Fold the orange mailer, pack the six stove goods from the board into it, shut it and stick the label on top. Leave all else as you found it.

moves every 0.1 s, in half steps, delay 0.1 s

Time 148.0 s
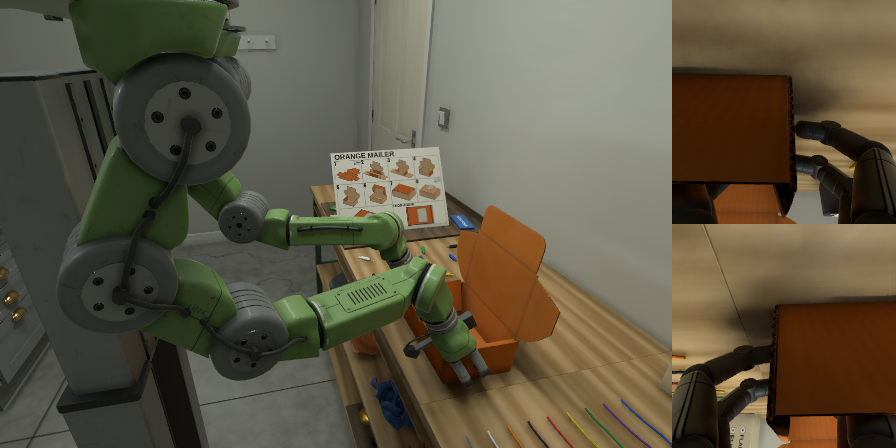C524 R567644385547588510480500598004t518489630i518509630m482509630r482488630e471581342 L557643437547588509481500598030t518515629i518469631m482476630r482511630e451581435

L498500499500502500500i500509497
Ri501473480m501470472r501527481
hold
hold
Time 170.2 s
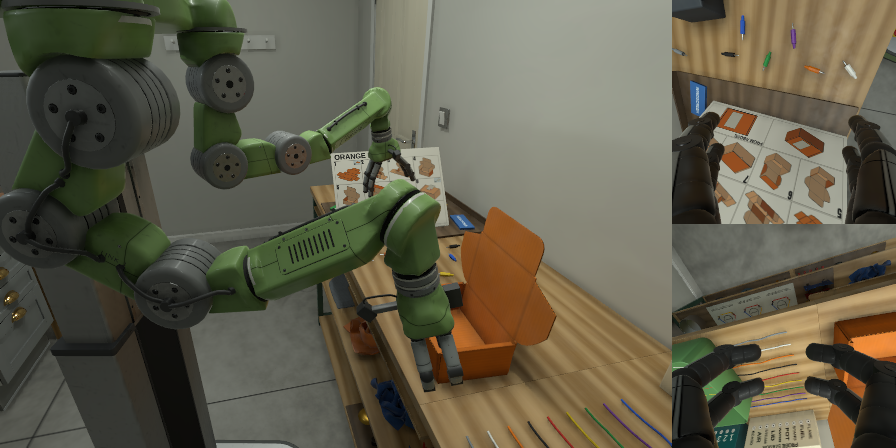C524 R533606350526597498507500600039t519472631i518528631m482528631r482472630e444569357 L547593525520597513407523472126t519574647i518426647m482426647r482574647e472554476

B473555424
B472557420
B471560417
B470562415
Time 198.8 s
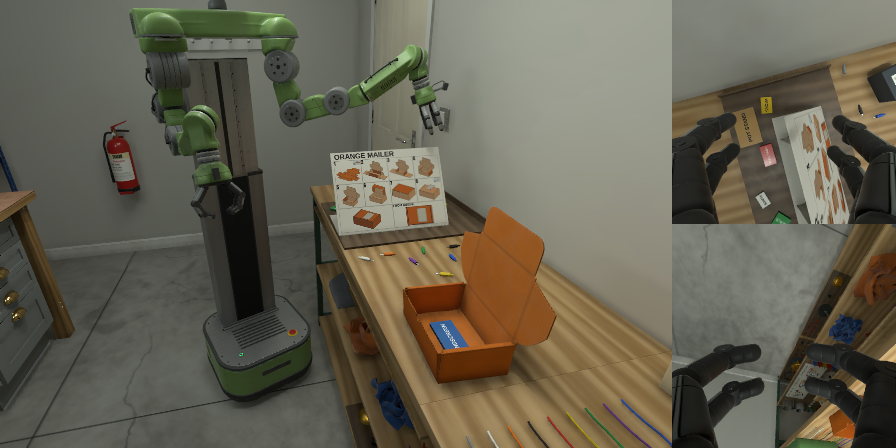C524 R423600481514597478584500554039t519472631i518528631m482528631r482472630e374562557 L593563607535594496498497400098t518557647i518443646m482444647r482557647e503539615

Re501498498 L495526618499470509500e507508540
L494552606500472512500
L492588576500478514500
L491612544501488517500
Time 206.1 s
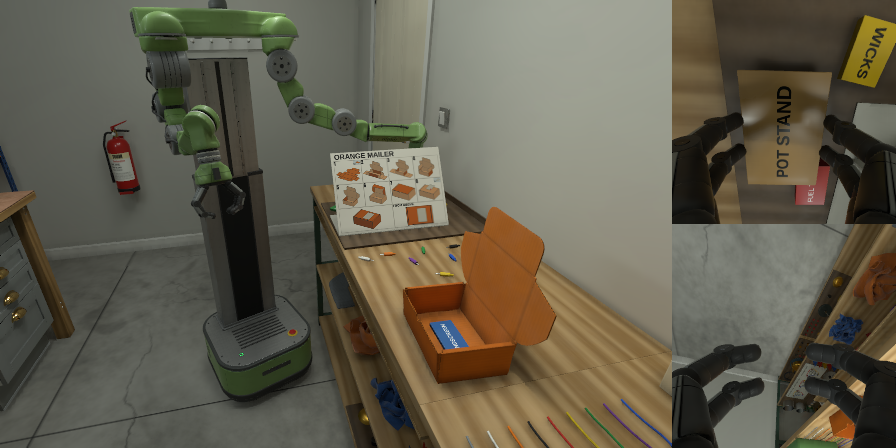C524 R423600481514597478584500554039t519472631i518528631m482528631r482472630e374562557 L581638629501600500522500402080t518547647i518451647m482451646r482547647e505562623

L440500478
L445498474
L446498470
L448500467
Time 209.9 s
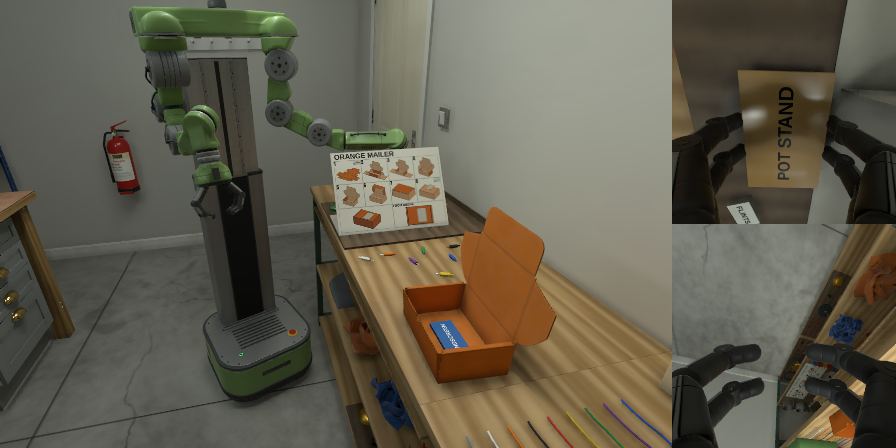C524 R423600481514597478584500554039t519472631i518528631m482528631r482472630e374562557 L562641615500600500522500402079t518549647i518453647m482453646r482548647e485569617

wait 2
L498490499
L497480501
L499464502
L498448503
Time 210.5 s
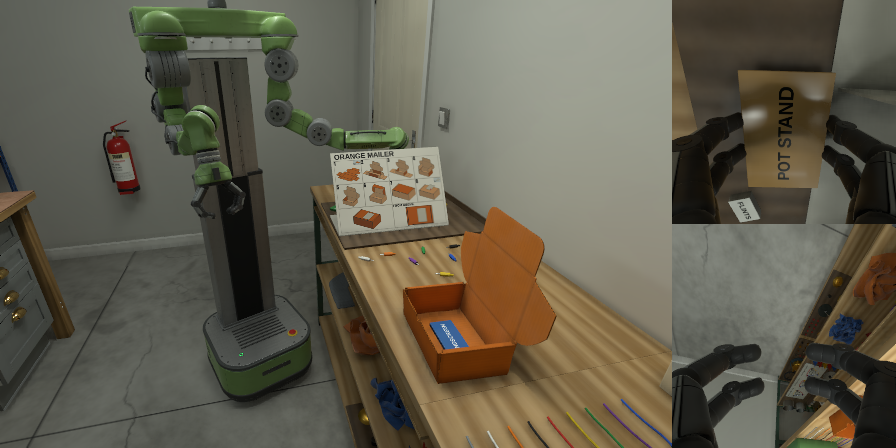C524 R423600481514597478584500554039t519472631i518528631m482528631r482472630e374562557 L562638615500600500522500402079t518549647i518453647m482453646r482548647e485568617

L502422508
L505402515499498497500
L514390519500500493500
L521388518500500488500
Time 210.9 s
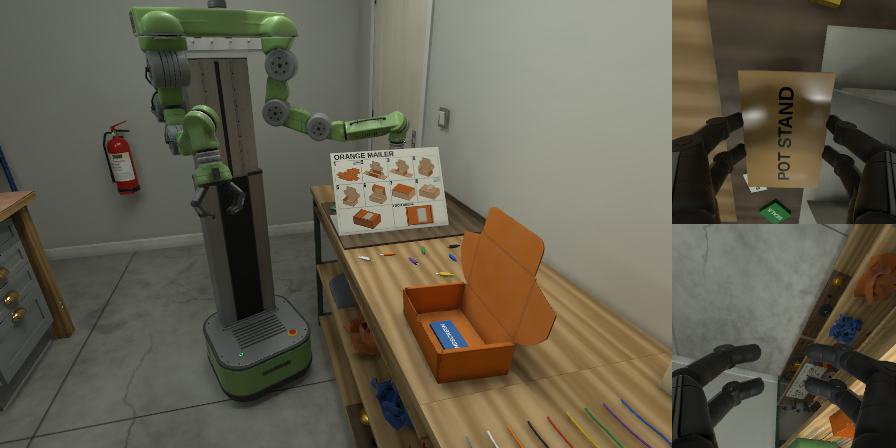C524 R423600481514597478584500554039t519472631i518528631m482528631r482472630e374562557 L563620617503600500522499403079t518549647i518453647m482453646r482548647e485562618

L531382518503500485500
L536380518502500482500e521468504
L538382515502500482500e526468505
Re500502500 L538388515502500482500e526462505
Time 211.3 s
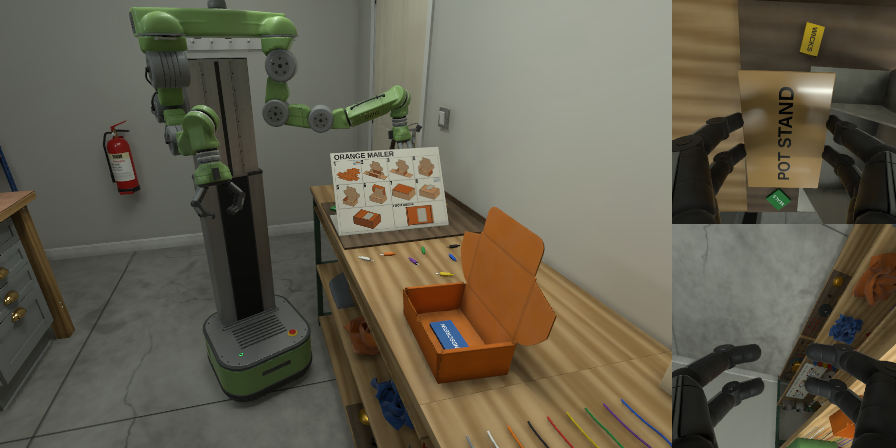C524 R423600481514597478584500554039t519472631i518528631m482528631r482472630e374563557 L571596621515599501522497403079t518548647i518453647m482453646r482548647e488555619

L540388516502500482500
L541392514502502482500
L542392498500504481500
L539396473500510481500
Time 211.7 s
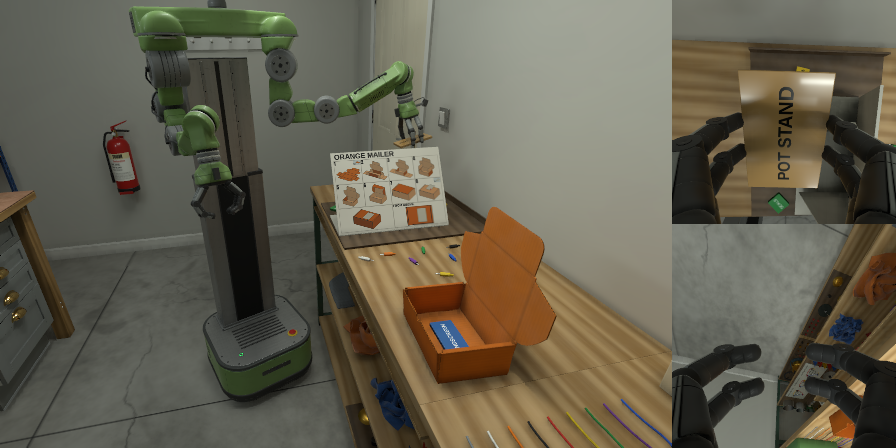C524 R423600481514597478584500554039t519472631i518528631m482528631r482472630e374563557 L581573623528596501520495402079t518548647i518453647m482453646r482548647e494546620

L532420435500518486500
L524444404502524489500e526482467
L516474387502526494500
L512490382500528496500
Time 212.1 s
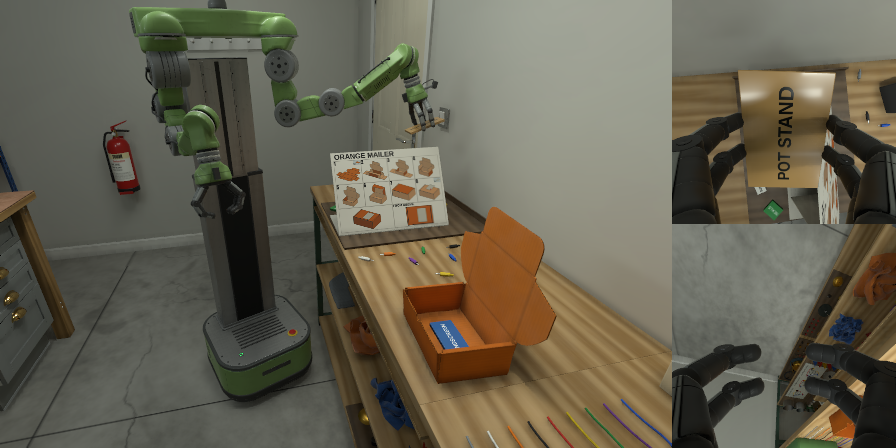C524 R423600481514597478584500554039t519472631i518528631m482528631r482472630e374563557 L587561605535594497505495400079t518548647i518453647m482453646r482548647e499541613

L509496382500528496500
L504496383500530496500
L493496381499530497500
L481496381499532497500
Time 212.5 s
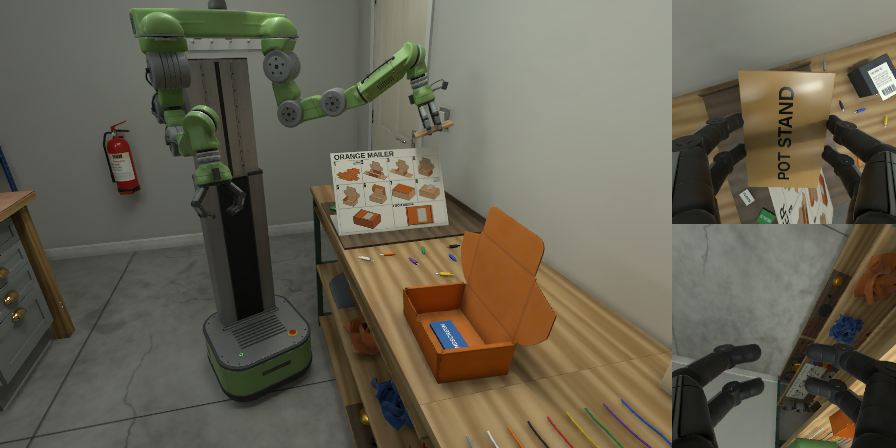C524 R423600481514597478584500554039t519472631i518528631m482528631r482472630e374563557 L588561580535593491484496401079t518548647i518453647m482453646r482548647e501539604

Re501498498 L469496382500534496500e496506455
L459500386502534497500e489508457
L451504390504534498500e484508461
Re501498498 L445510396504536498500e482510462
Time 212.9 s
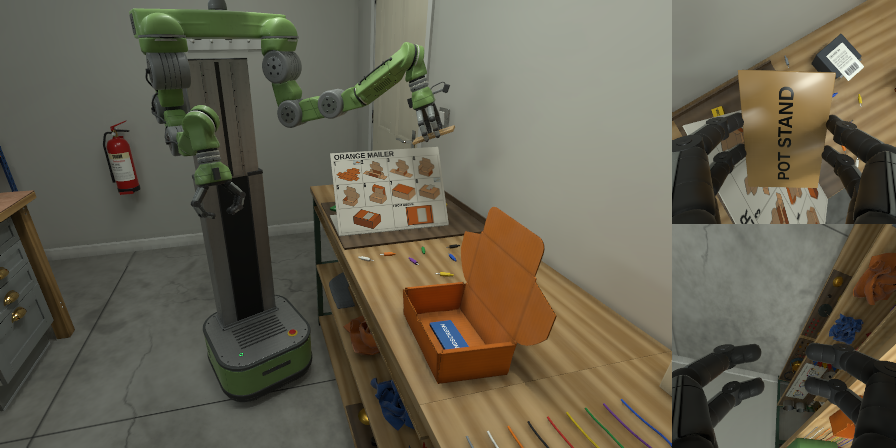C524 R423600481514597478584500554039t519472631i518528631m482528631r482472630e374563557 L581561555534593484460499408079t518548647i518453647m482453646r482548647e499540595

Re501496498 L438514401503536499500e478516464
L431512401501536498500
L427510403502536497500
L423510405504536498500
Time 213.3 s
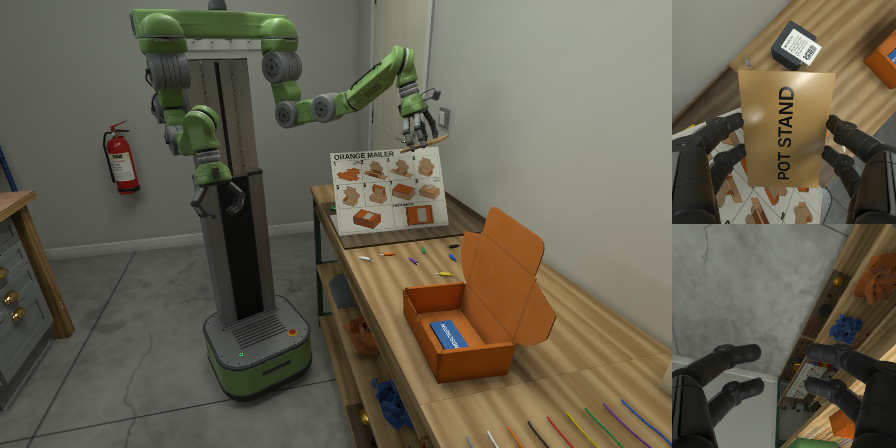C524 R423600481514597478584500554039t519472631i518528631m482528631r482472630e374562557 L567565534531593478438502422079t518548647i518453647m482453646r482548647e493543588

L419504408503536499500
L416502413501536498500
L416506415502536497500
L423510424502534497500
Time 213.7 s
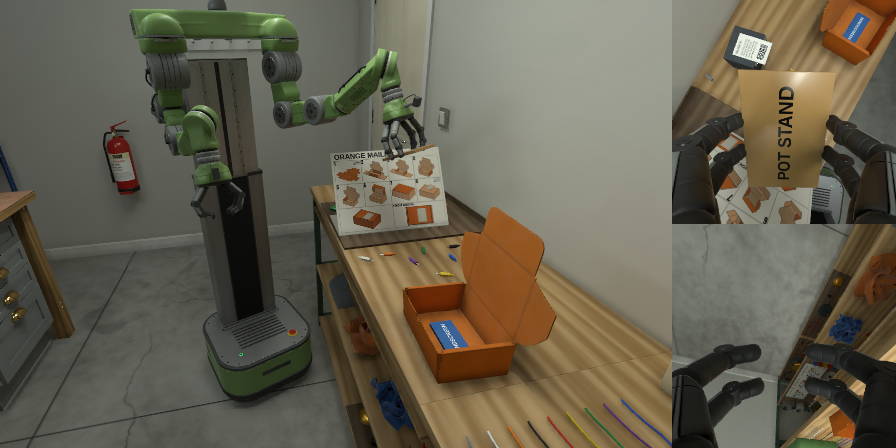C524 R423600481514597478584500554039t519472631i518528631m482528631r482472630e374562557 L550566515526593473420505440079t518548647i518453647m482453646r482548647e487544582

L451506454501522498500
L481500485
hold
hold
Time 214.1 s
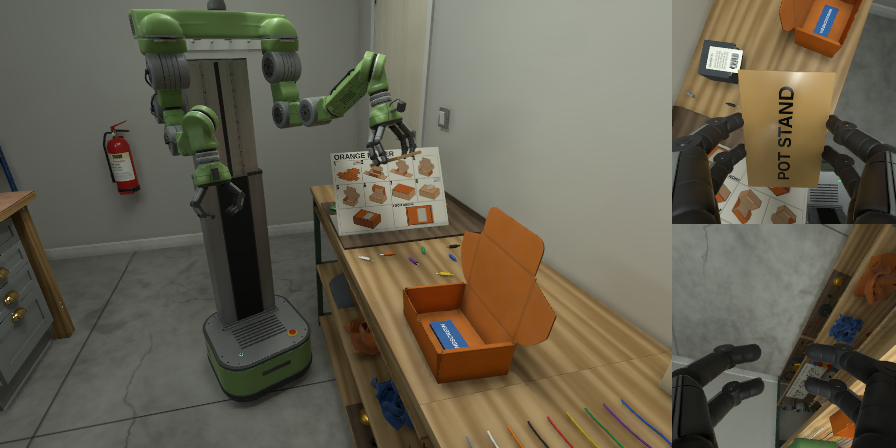C524 R422600480514597478584500554039t519472631i518528631m482528631r482472630e374562557 L544567509524593471415507449079t518548647i518453647m482453646r482548647e485544579

L501498503499500502500
hold
B501500500
B506498500
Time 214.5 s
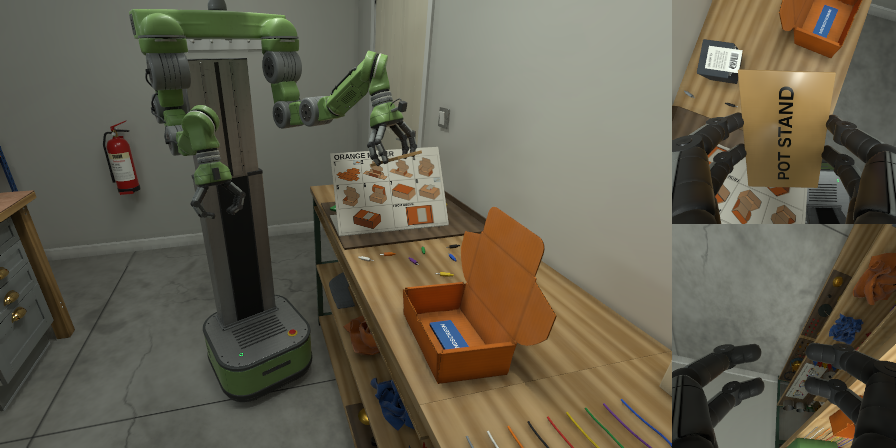C524 R423600481514597478584500554039t519472631i518528631m482528631r482472630e374562557 L544567509524593471414506449079t518548647i518453647m482453646r482548647e485544579

B512495500
B519492500
L499502494 B526490500
B533488501
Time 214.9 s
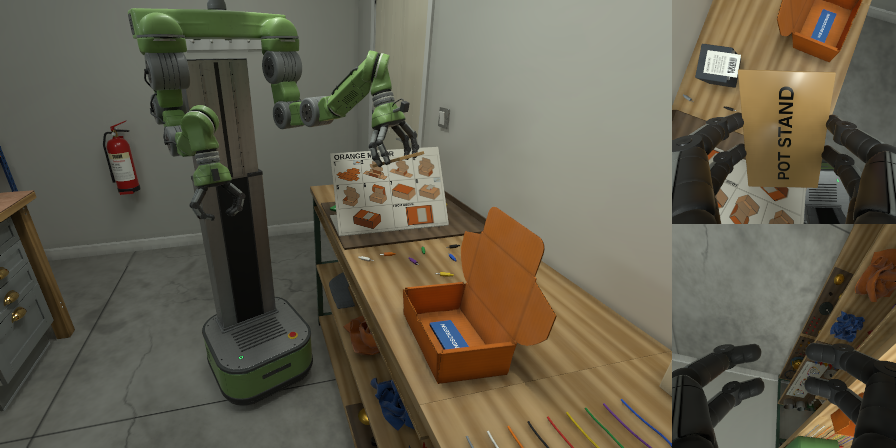C524 R424600474514596478584500554039t519472631i518528631m482528631r482472630e376562549 L546567502524593471414506449079t518548647i518453647m482453646r482548647e487544572

B538486501
B542484501
B546483500
B550481500
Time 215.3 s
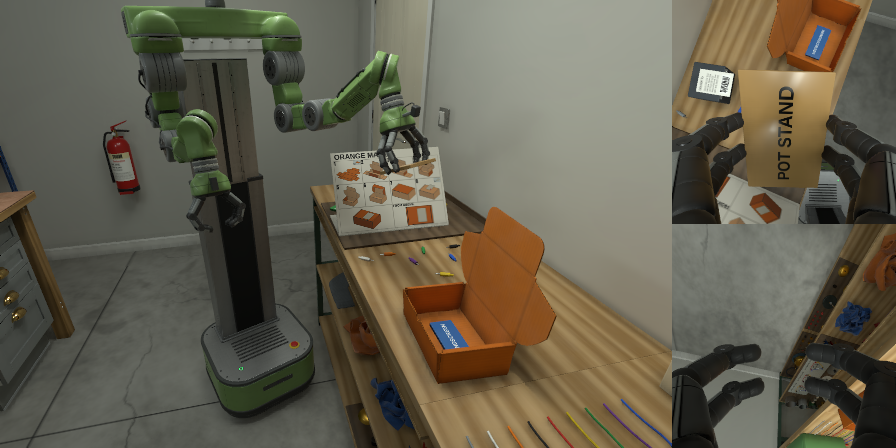C524 R429600455514597478584500554039t519472631i518528631m482528631r482472630e380562531 L550567484524593471415506448079t518548647i518453647m482453646r482548647e491544554

B554480501
B556479501
B558478501
B558478500
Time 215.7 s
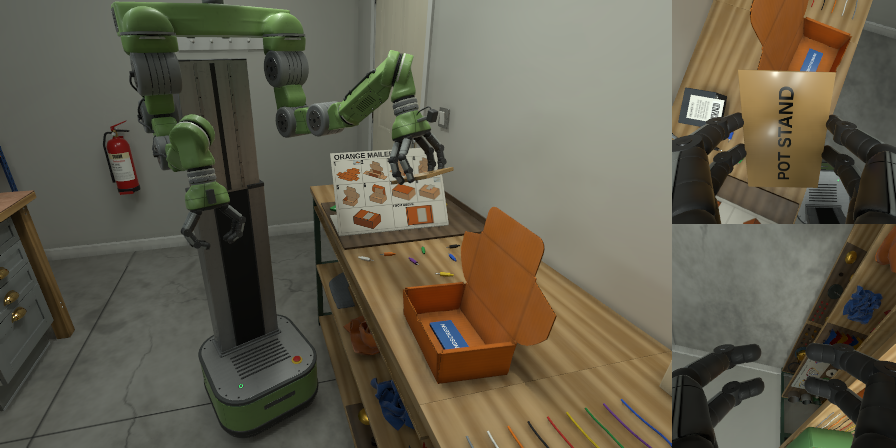C524 R434600431514597478584500554039t519472631i518528631m482528631r482472630e385562507 L555567460524593471415506448079t518548647i518453647m482453646r482548647e496544530

B558478501
B557479501
B555479501
B553480500
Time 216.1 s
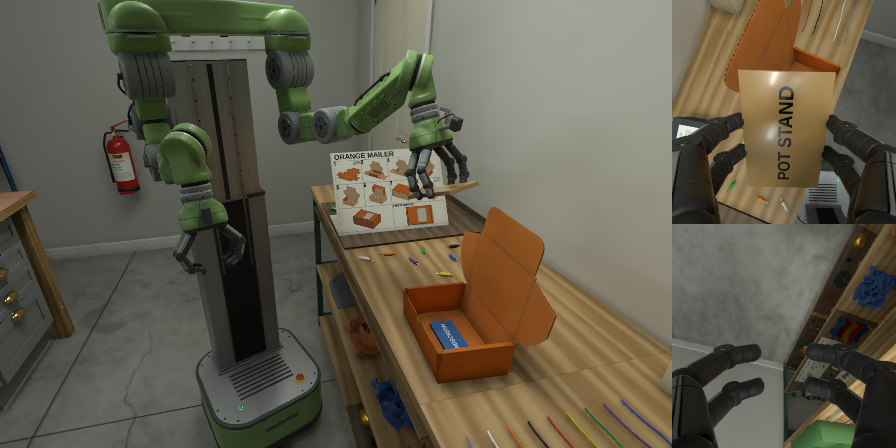C524 R440600406514597478584500555039t519472631i518528631m482528631r482472630e391562482 L561567435524593471415506448079t518548647i518453647m482453646r482548647e501544506

B549481500
B546483501
B541485501
B536486501
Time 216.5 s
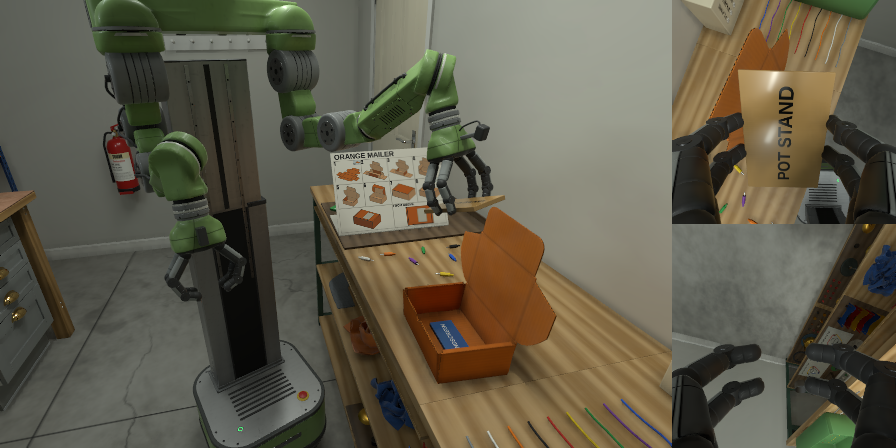C524 R444601386514597478584500555039t519472631i518528631m482528631r482472630e395562462 L566567415524593471415506448079t518548647i518453647m482453646r482548647e506544486

B530488500
B524491500
B517494500
B510496500
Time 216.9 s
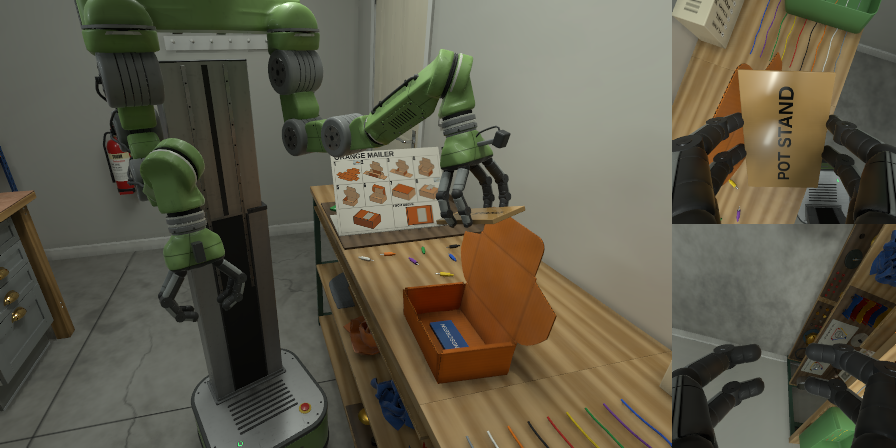C524 R447601375514597478584500555039t519472631i518528631m482528631r482472630e397562451 L568567404524593471415506448079t518548647i518453647m482453646r482548647e508544475

hold
hold
L497504508502502501500
L495538508509512504500
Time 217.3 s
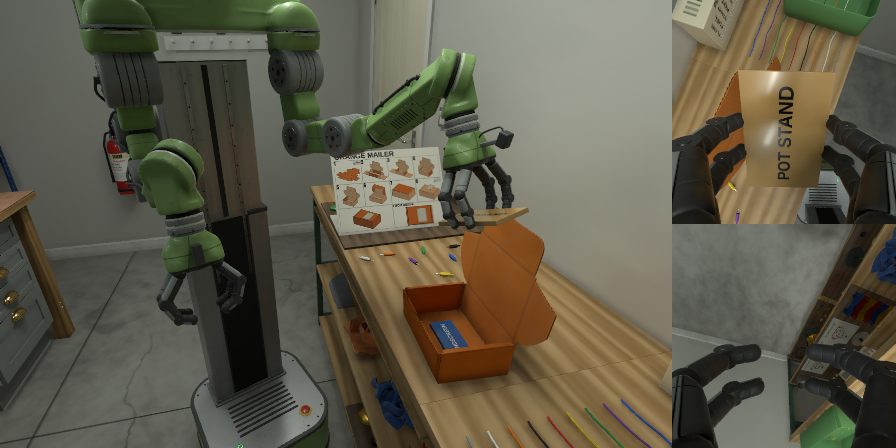C524 R447600374514597478584500555039t519472631i518528631m482528631r482472630e398562450 L568567404524593471415506448079t518548647i518453647m482453646r482548647e508544474

L492576509518522509500
L489600510522528510500
L487600513522528510500
L485598516521526511500
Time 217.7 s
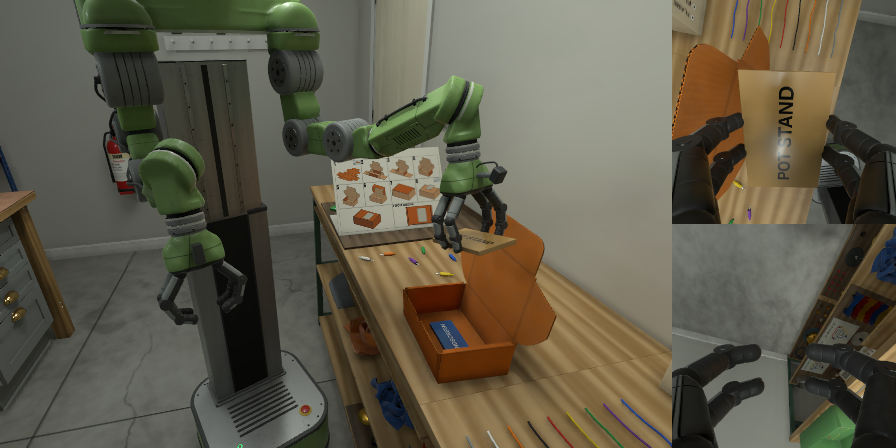C524 R447600374514597478584500555039t519472631i518528631m482528631r482472630e398562450 L566586406513597482406507465079t518548647i518453647m482453646r482548647e509548473

L485594519521524511500
L493592519518520509500
Re502498497 L500592519515516510500e516528486
L508588517512514510500
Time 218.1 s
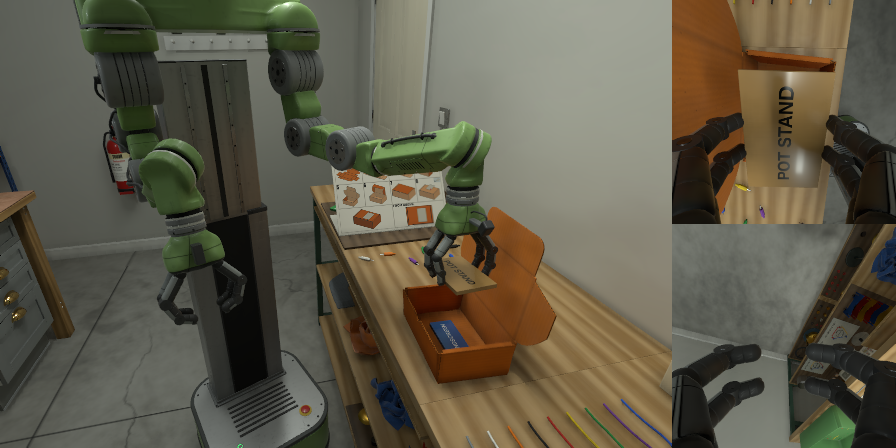C524 R447600374514596478584500555039t519472631i518528631m482528631r482472630e398562450 L565606410504600495402503480079t518548647i518453647m482453646r482548647e512553471

L512580515509510508500
L509546508505506503500
L501516506
hold
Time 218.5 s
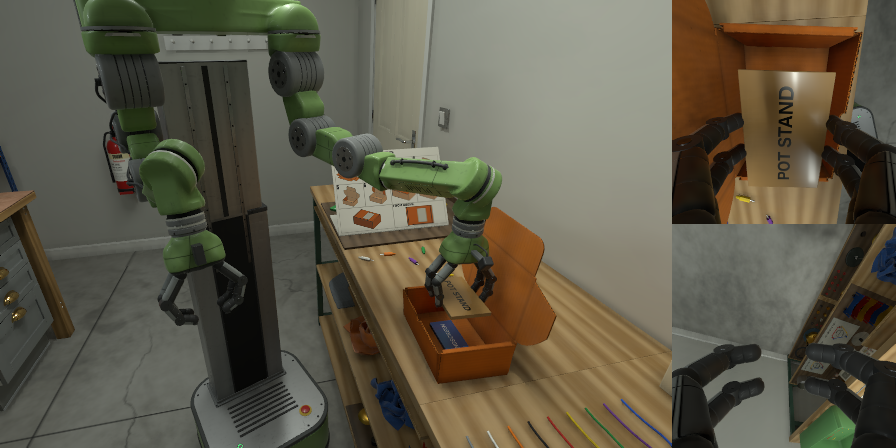C524 R447600374514597478584500555039t519472631i518528631m482528631r482472630e398562450 L567618412499600500401499486079t518548647i518453647m482453646r482548647e514555469

hold
hold
L497536501
L494576501
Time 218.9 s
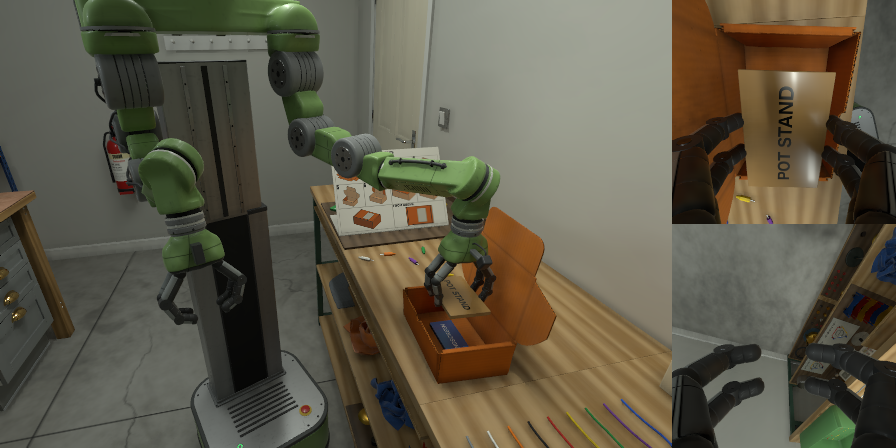C524 R447600374514597478584500555039t519472631i518528631m482528631r482472630e398562450 L566620412500600499401500486079t518548647i518453647m482453646r482548647e514556469

L492598502
L493592500
L494576501
L497556501
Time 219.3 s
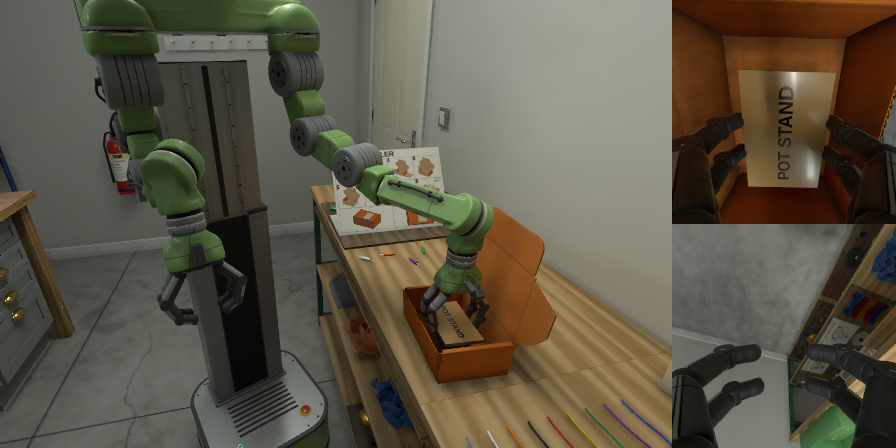C524 R447600374514597478584500555039t519472631i518528631m482528631r482472630e398562450 L565639412499600500401499486079t518548647i518453647m482453646r482548647e514562468

L499534502
L496520502
L497508501
hold
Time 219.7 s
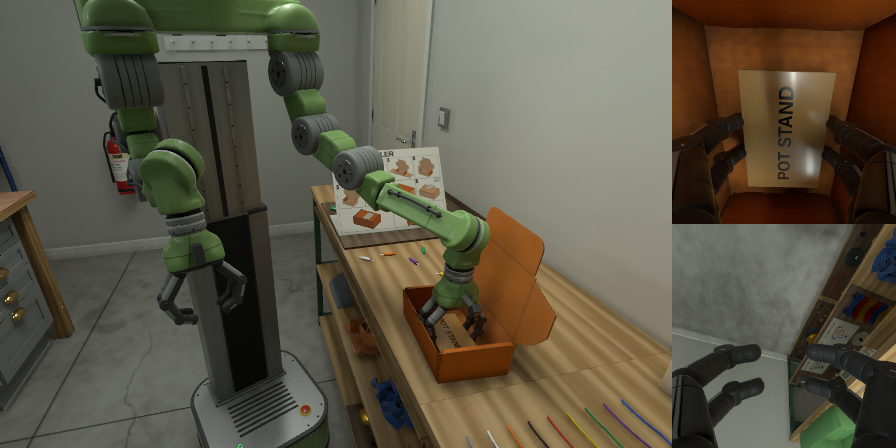C524 R447600374514597478584500555039t519472631i518528631m482528631r482472630e398562450 L565644412500600500401500486079t518548647i518453647m482453646r482548647e515563468

hold
Lt500487499i500520498m500520498r500478498
L499500502t500496500i500507500m500507500r500492500
Lt500501500i500499500m500499500r500501500
Lt500501500i500499500m500499500r500501500
Lt500502500i500498500m500498500r500502500
Lt500502500i500498500m500498500r500502500
Lt500505500i500494500m500494500r500505500
Lt500505500i500493500m500493500r500506500
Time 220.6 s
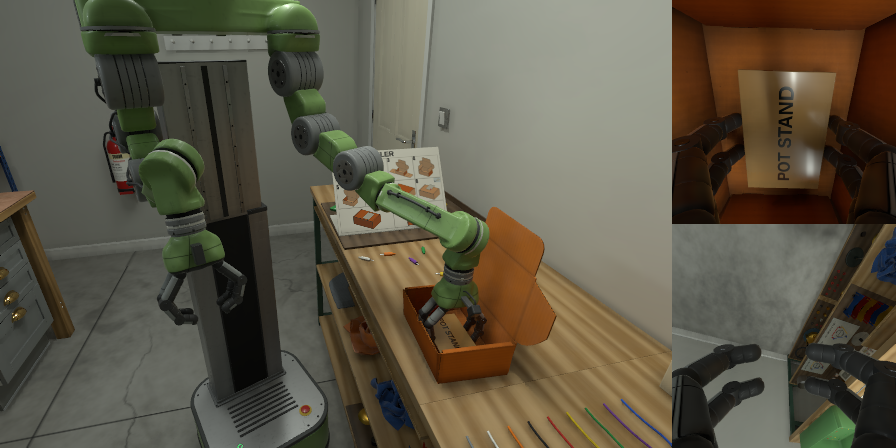C524 R447600374514597478584500555039t519472631i518528631m482528631r482472630e398562450 L565645412500600500401500486086t518552647i518450647m482450646r482551646e515563468

Li500495500m500495500r500504500
hold
hold
hold
L499496502
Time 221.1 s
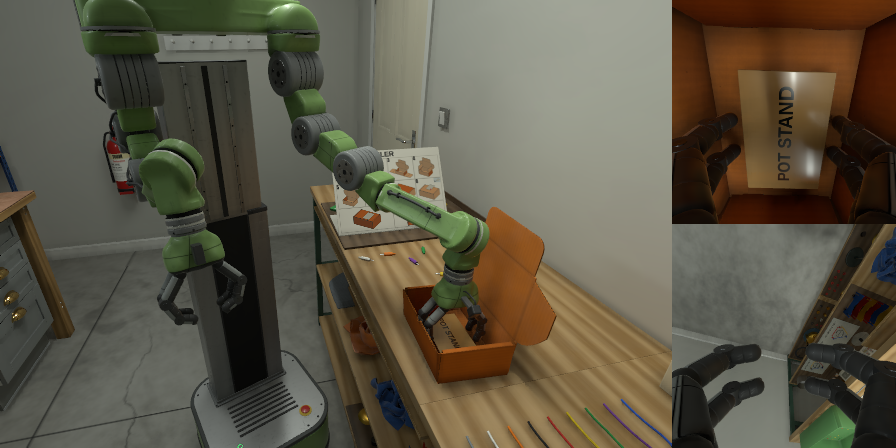C524 R447600374514597478584500555039t519472631i518528631m482528631r482472630e398562450 L565645412500600499401500486096t518556647i518445647m482445646r482556647e515563468

L497486501
L496470500
L496440500
L496412500
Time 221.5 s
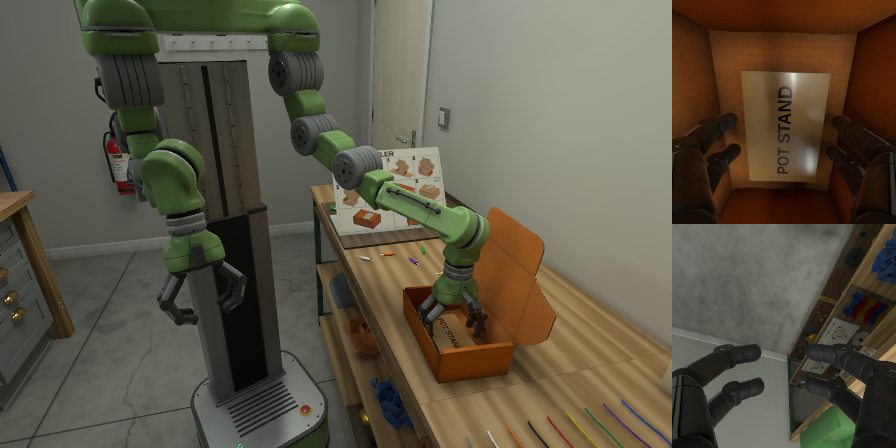C524 R447600374514597478584500555039t519472631i518528631m482528631r482472630e398562450 L565639411500600499401500486096t518556647i518445647m482444646r482556647e514562469

L496398500498498499500
L497394498497494498500e494474506
L497388493491488496500e494478506
L499380487485484493500
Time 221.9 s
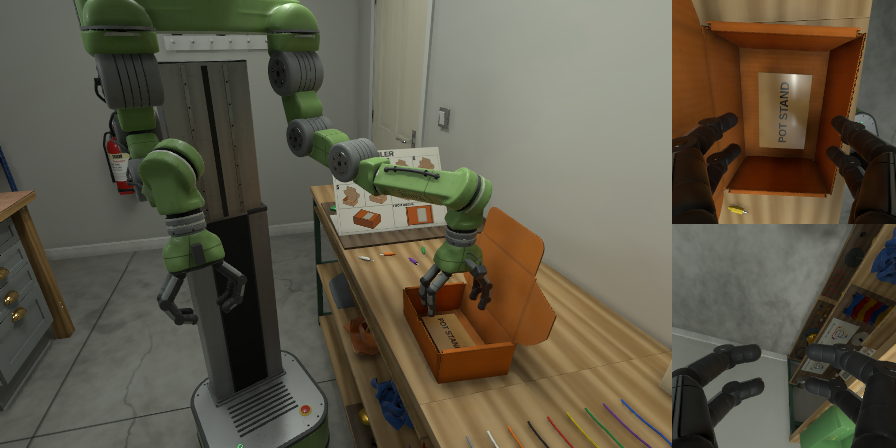C524 R447600374514597478584500555039t519472631i518528631m482528631r482472630e398562450 L564617410503600495402502481096t518556647i518445647m482444646r482556646e512558471

L500378486482478491500
L501380484480474490500
L502380482477472488500
L504380483477472488500
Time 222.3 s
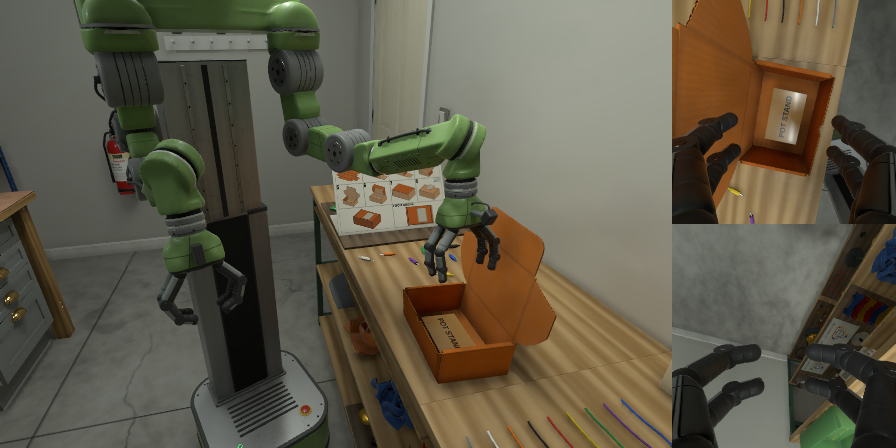C524 R447600374514597478584500555039t519472631i518528631m482528631r482472630e398562450 L565592406513597482407505464096t518556647i518445647m482444646r482556646e509552474

L502378482477474488500
L499384483480476487500
L498426492488484492500
L498470499495494497500
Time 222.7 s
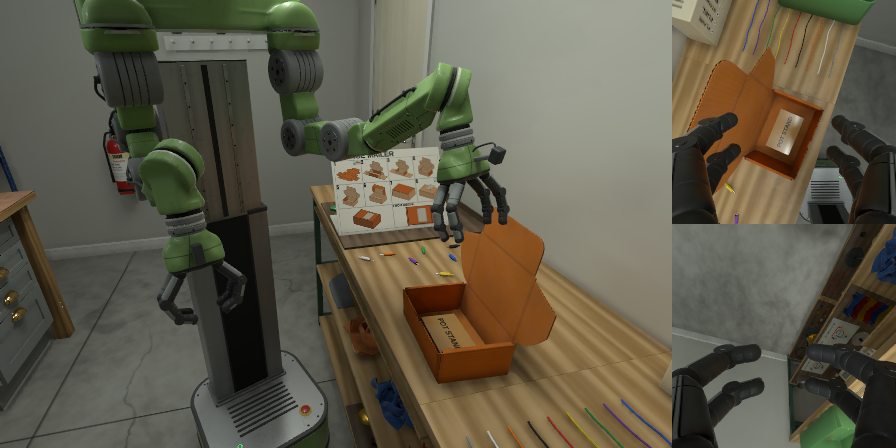C524 R447600374514597478584500555039t519472631i518528631m482528631r482472630e398562450 L566570403524593471415506448096t518556647i518445647m482444646r482556646e507546474

hold
hold
hold
hold
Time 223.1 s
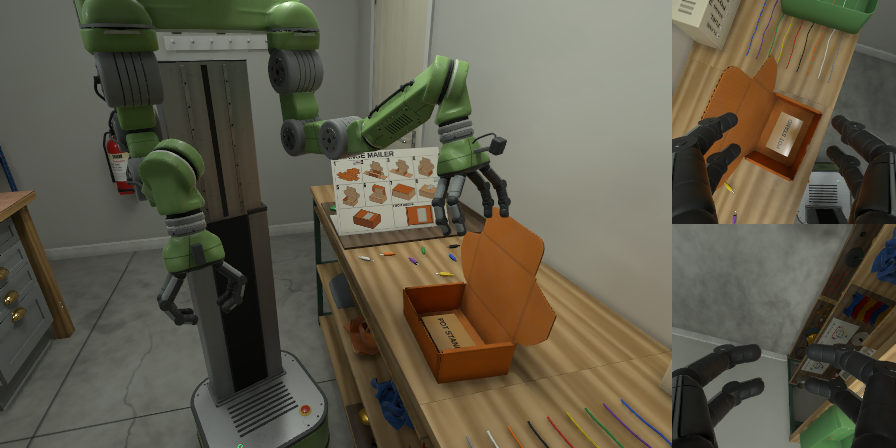C524 R447600374514597478584500555039t519472631i518528631m482528631r482472630e398562450 L566570403525593471415506448096t518556647i518445647m482444646r482556646e507546474

B499500500
B493503500
B484506500
B474510499
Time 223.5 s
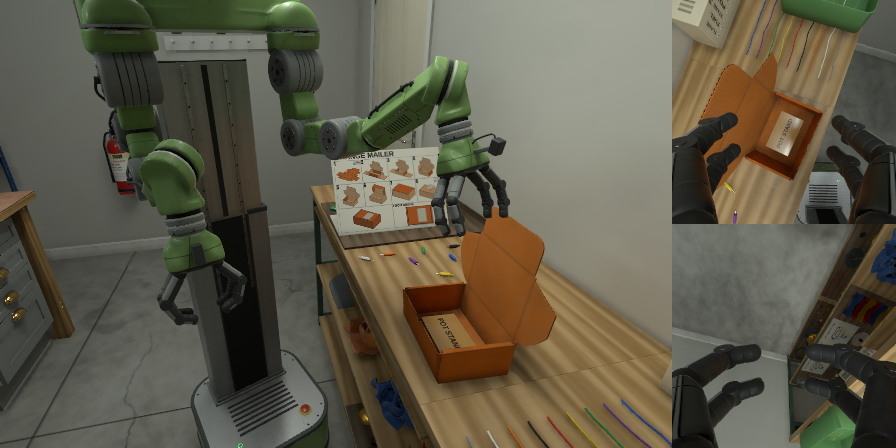C524 R446601376514597479584500555039t519472631i518528631m482528631r482472630e397562453 L565570404524593472415507448096t518556647i518445647m482444646r482556646e506546477

B466513499
B458516499
B451518500
B445520500
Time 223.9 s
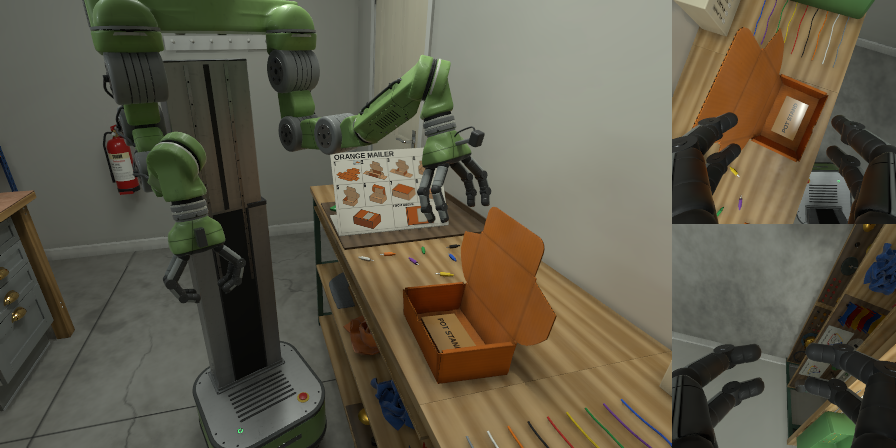C524 R442600394514597478584500555039t519472631i518528631m482528631r482472630e393561471 L561569423525592471415507448096t518556647i518445647m482444646r482556646e502546495

B440522499
B436524499
B434525499
B432525499
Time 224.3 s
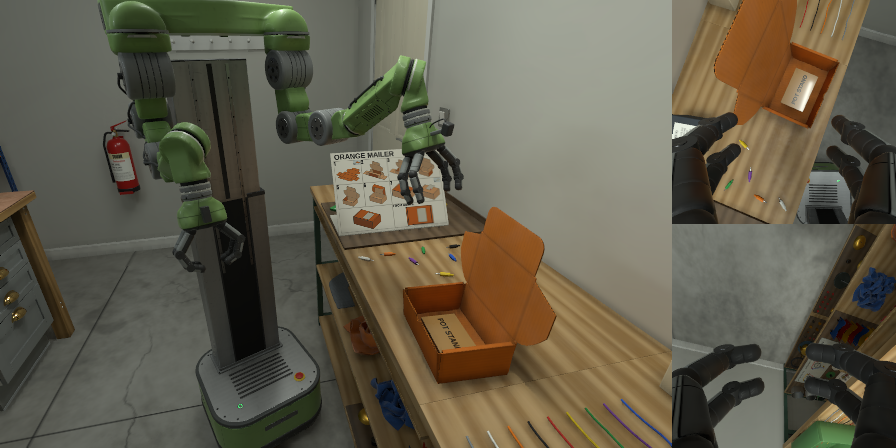C524 R436601421514597478584500554039t519472631i518528631m482528631r482472630e387562498 L555570449524593471414507449096t518556647i518445647m482444646r482556646e496546521

B432525499
B433525499
B435525499
B438523499
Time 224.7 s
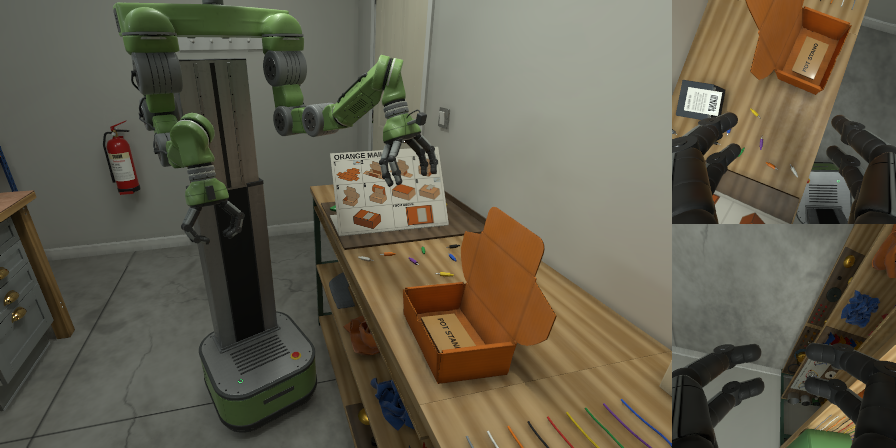C524 R429600451514597478584500554039t519472631i518528631m482528631r482472630e380562527 L548570479524592471414506449096t518556647i518445647m482444646r482556646e489546550

B443521499
B449519499
B456517499
B463514499
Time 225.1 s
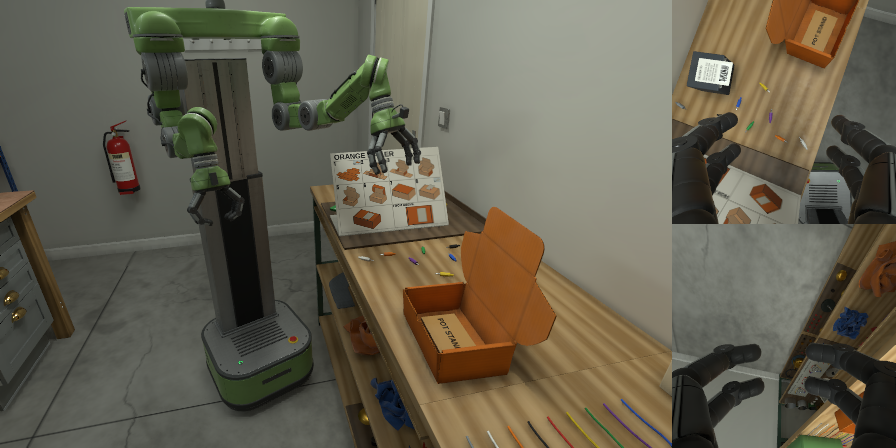C524 R423600474514596478584500554039t519472631i518528631m482528631r482472630e375562550 L543569501524592471414506449096t518556647i518445647m482444646r482556646e484546572

B471511500
B479508500
B488504500
hold
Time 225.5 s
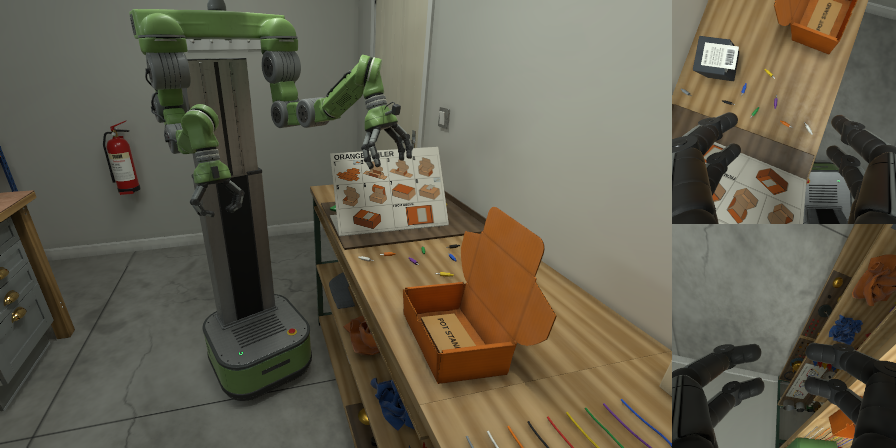C524 R421600484514596478584500554039t519472631i518528631m482528631r482472630e373562560 L540569512524592470414506449096t518556647i518445647m482444646r482556646e482546582

hold
hold
hold
hold
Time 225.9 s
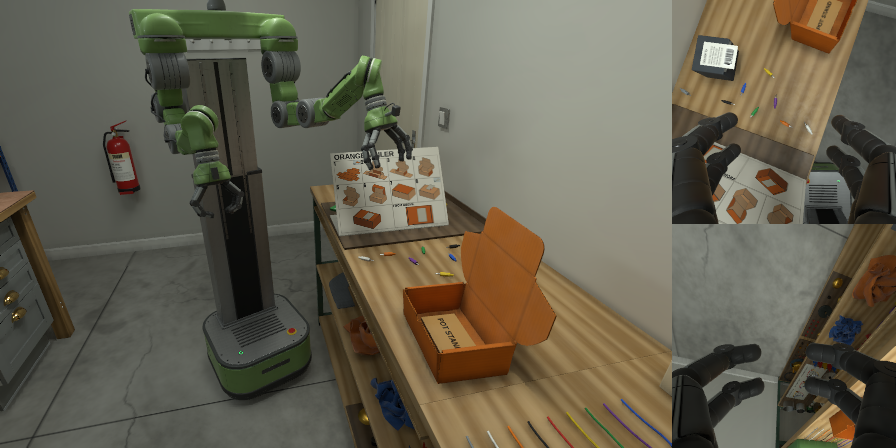C524 R421601482514597478584500554039t519472631i518528631m482528631r482472630e373562560 L541570510524593471414507449096t518556647i518445647m482444646r482556646e482546582

hold
hold
hold
hold
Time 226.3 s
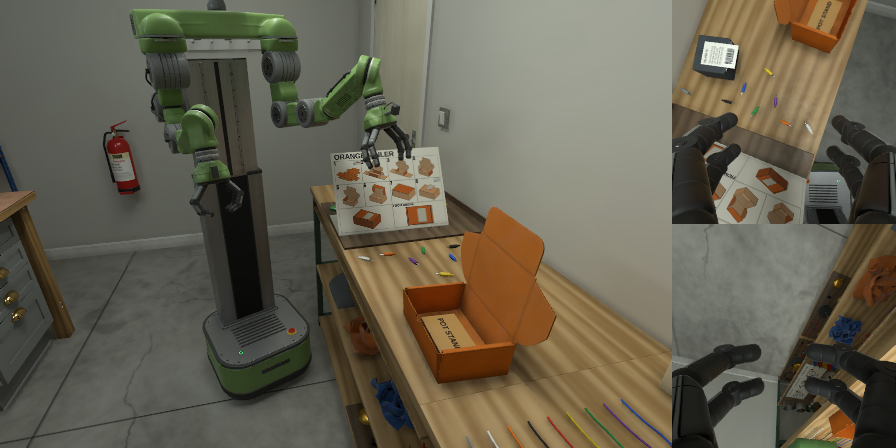C524 R421600484514596478584500554039t519472631i518528631m482528631r482472630e373562560 L540570511524592471414506449096t518556647i518445647m482444646r482556646e482546583

hold
L539492539500490500500t500496500i500502500m500503500r500497500
L577482580500480500500t500490500i500508500m500508500r500492500
L594478598499474502500t500487500i500512500m500512500r500488500
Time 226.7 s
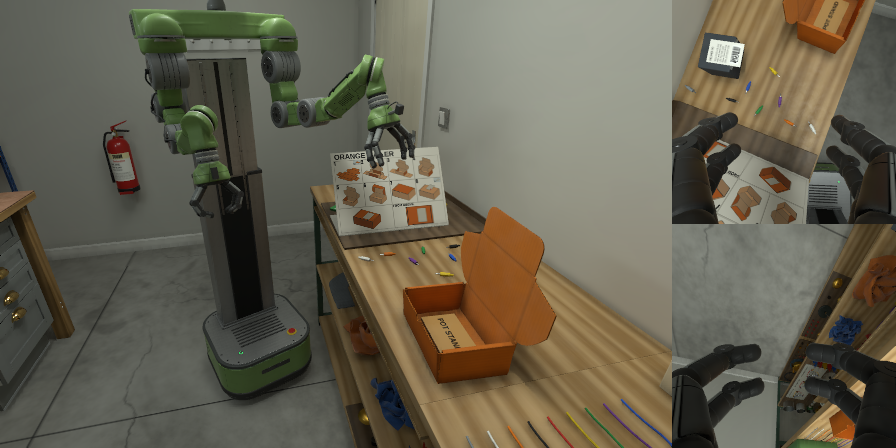C524 R421601483514597478584500554039t519472631i518528631m482528631r482472630e373562560 L548568518526593473418506443090t518552647i518447647m482447646r482553646e485545585

L591482592499474502500i500512500m500512500r500488500
L585484593500474500500i500512500m500512500r500488500
L580486597501472498500t500497500i500505500m500505500r500495500e534492529
L573488601501472498500t500496500i500505500m500505500r500495500e532496532
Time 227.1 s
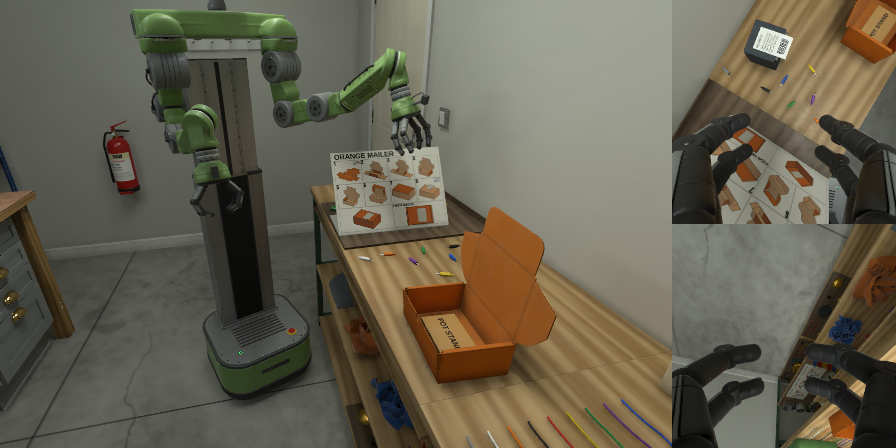C524 R421600483514597478584500554039t519472631i518528631m482528631r482472630e373562560 L567565537530593477430505429067t518543647i518460647m482460646r482540646e492542591

L567488607501474498500t500494500i500503500m500503500r500497500e531494534
L562488611500474500500i500503500r500497500e527494536
L557490615500472500500t500496499i500506499m500506499r500494499e527496536
L554490616501472498500t500489498i500518497m500518497r500482497e527496536
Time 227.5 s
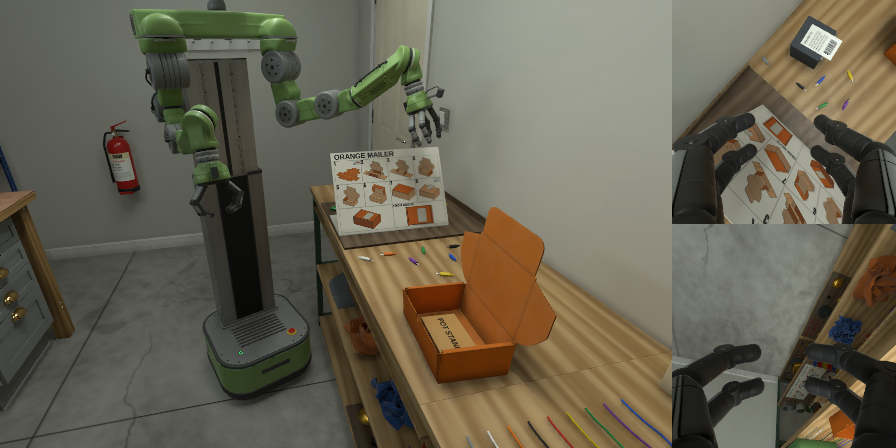C524 R421600483514597478584500554039t519472631i518528631m482528631r482472630e373562560 L581563560533593483445505417057t518537647i518463646m482464646r482537646e498541599

L551490616501474498500t500499500i500500501m500500501r500500501e527492536
L543494618502476501500t500502501i500496501m500495501r500504501e523494541
L534496621502476501500
L528494627502476501500
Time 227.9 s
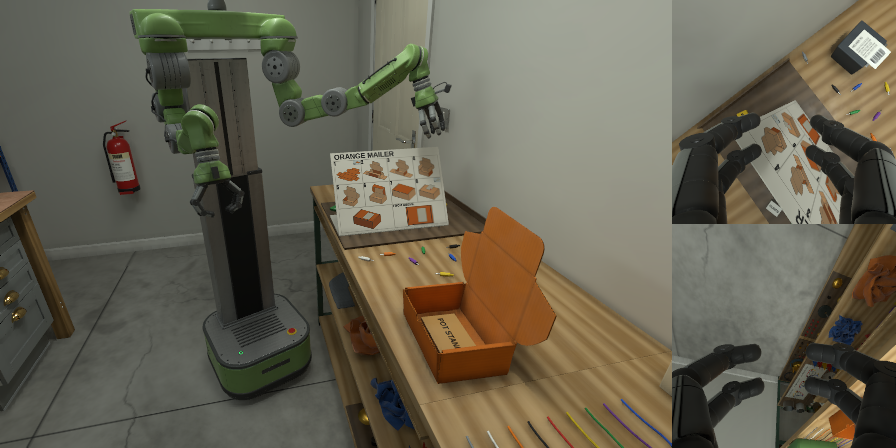C524 R421600483514597478584500554039t519472631i518528631m482528631r482472630e373562560 L591562585535593490461505408054t518536647i518465647m482465647r482535647e503539608

L527494629502476501500t500501500i500498500
L525498628503478502500
L526508626504478500500
L526530614501480498500
